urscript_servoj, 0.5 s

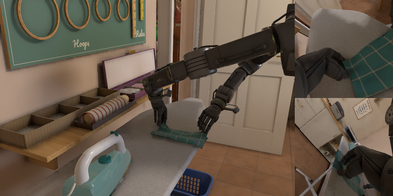R joints 48 27 -97 100 30 -14 -1, 364 99 905, 27 36 -89, -7 93 36, 21, tips 12 23 104, 17 56 105, 3 56 105, -11 57 102, -23 58 92. L joints 69 17 -97 46 101 -63 -59, 564 127 904, -13 36 -92, -6 93 37, 21, tips 13 -23 104, 18 -56 105, 3 -56 105, -11 -57 102, -24 -58 92. Torso joints 869. Base. Camera 89 1080 1366, 47 -83 -30, -87 -50 0
servoj([0.8294, 0.4721, -1.7014, 1.7537, 0.5286, -0.2408, -0.0166]) # right
rq_move(189) # right
set_thumb([0.012, 0.023, 0.104]) # right
set_index([0.017, 0.056, 0.105]) # right
set_middle([0.003, 0.056, 0.105]) # right
set_ring([-0.011, 0.057, 0.102]) # right
set_little([-0.023, 0.058, 0.092]) # right
servoj([1.2084, 0.2930, -1.6948, 0.8087, 1.7671, -1.1012, -1.0235]) # left
rq_move(189) # left
set_thumb([0.013, -0.023, 0.104]) # left
set_index([0.018, -0.056, 0.105]) # left
set_middle([0.003, -0.056, 0.105]) # left
set_ring([-0.011, -0.057, 0.102]) # left
set_little([-0.024, -0.058, 0.092]) # left
set_torso([0.869])
set_base([0.000, 0.000, 0.0000])

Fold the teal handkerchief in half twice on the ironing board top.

servoj([0.8464, 0.5156, -1.7042, 1.8074, 0.5367, -0.2506, -0.0143]) # right
rq_move(187) # right
set_thumb([0.013, 0.022, 0.104]) # right
set_ring([-0.011, 0.056, 0.102]) # right
servoj([1.2277, 0.2991, -1.6960, 0.8619, 1.7534, -1.1068, -0.9709]) # left
rq_move(187) # left
set_middle([0.004, -0.056, 0.105]) # left
set_ring([-0.010, -0.056, 0.102]) # left
